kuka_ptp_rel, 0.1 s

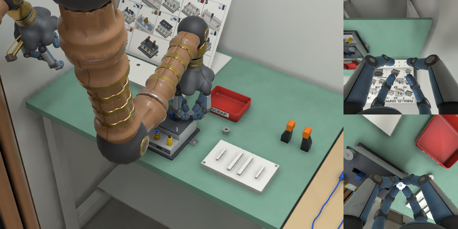R joints -32 8 13 91 -2 -99 111, 570 -55 78, 1 0 -100, -3 -100 0, 19, tips 0 -19 178, 18 1 178, -1 19 177, -19 -1 177. L joints 9 -37 3 144 3 -79 -48, 381 304 221, 46 6 -88, -72 61 -33, 50, tips 0 35 179, 35 0 179, 0 -35 179, -34 0 179. Torso joints 645. Base. Camera -348 -800 1102, 56 50 -66, 67 -74 0

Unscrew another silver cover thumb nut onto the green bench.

R: PTP_REL {A1 0.87, A2 -0.02, A3 -0.94, A4 -0.01, A5 0.21, A6 0.00, A7 -10.50}
R: GRIP(3.7)
L: GRIP(49.1)
